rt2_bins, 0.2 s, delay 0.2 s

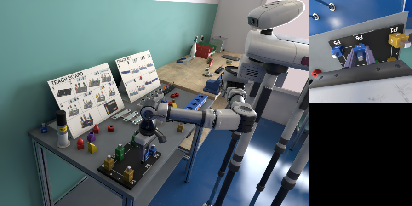R 530 481 945, 0 0 -100, 16 99 0, 27. Base. Camera 304 1162 1579, 26 -85 -47, -93 -35 12

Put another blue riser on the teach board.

0 128 128 123 128 128 128 254 128 128 128
